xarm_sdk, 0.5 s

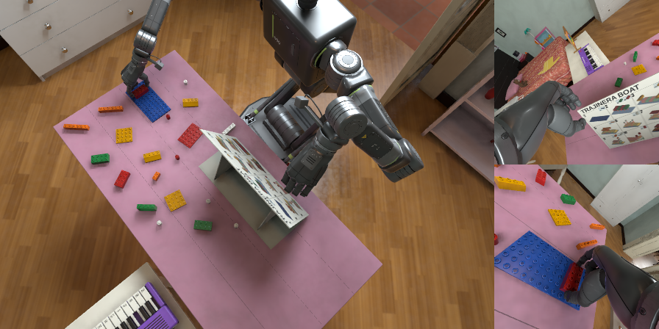R 574 -309 31, -1 0 -100, 99 16 -1, 38, tips 15 10 124, 14 82 125, 6 45 63, -10 43 56, -22 42 51. L 390 429 408, 0 -1 -100, -97 -25 0, 26, tips 15 -26 124, 21 -67 126, 4 -67 125, -12 -68 122, -28 -70 109. Base. Camera 670 587 1223, -22 -29 -93, -83 55 3
right.set_servo_cartesian([574.4, -309.0, 31.2, -179.6, 0.1, 99.0])
right.set_gripper_position(337)
right.move_thumb(15.2, 10.4, 124.2)
right.move_index(14.4, 82.3, 125.3)
right.move_middle(6.2, 44.7, 62.9)
right.move_ring(-10.5, 43.3, 55.6)
right.move_little(-22.0, 41.6, 50.7)
left.set_servo_cartesian([390.2, 428.8, 408.0, 179.9, -0.3, -75.6])
left.set_gripper_position(229)
left.move_thumb(15.1, -26.3, 124.4)
left.move_index(20.9, -67.0, 125.6)
left.move_middle(4.1, -67.3, 124.9)
left.move_ring(-12.4, -68.3, 121.6)
left.move_little(-27.6, -70.2, 109.1)
base.move(0.0, 0.0, 0.0)

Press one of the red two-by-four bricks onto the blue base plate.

right.set_servo_cartesian([571.3, -309.7, 17.2, -179.5, 0.1, 98.9])
right.set_gripper_position(201)
right.move_thumb(17.4, 44.8, 117.2)
right.move_index(18.3, 48.8, 117.4)
right.move_ring(-10.7, 43.6, 55.4)
right.move_little(-21.4, 40.7, 51.3)
left.set_servo_cartesian([388.9, 429.3, 408.4, 179.9, -0.3, -75.6])
left.move_thumb(15.1, -26.4, 124.4)
left.move_index(20.9, -67.1, 125.6)
left.move_middle(4.1, -66.8, 125.4)
left.move_ring(-12.5, -69.0, 121.7)
left.move_little(-27.5, -70.0, 109.1)
